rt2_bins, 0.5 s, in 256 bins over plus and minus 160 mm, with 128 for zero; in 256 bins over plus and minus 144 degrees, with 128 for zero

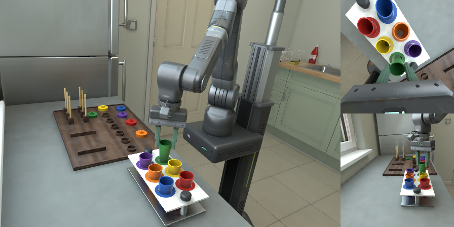R 465 200 120, 0 -1 -100, 84 -55 0, 40. Base. Camera 836 800 523, -49 -78 -39, -86 50 9

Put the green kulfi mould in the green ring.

0 128 128 103 128 128 128 186 128 128 128
